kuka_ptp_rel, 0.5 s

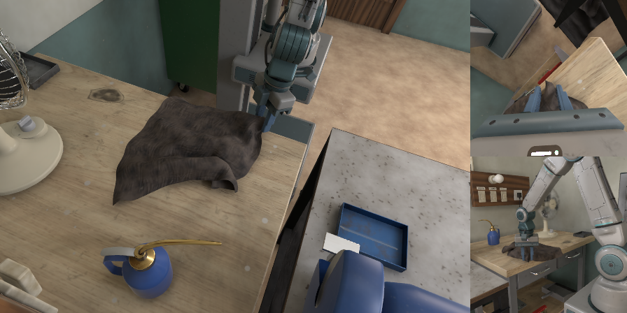R joints 82 16 -4 122 -7 37 -128, 70 -427 24, -9 -11 -99, 74 -67 1, 30. Torso joints 330. Camera 162 -979 590, -16 59 -79, 93 36 8

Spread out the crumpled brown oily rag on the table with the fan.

PTP_REL {A1 0.03, A2 -1.50, A3 0.04, A4 -0.76, A5 0.19, A6 2.23, A7 -0.33}
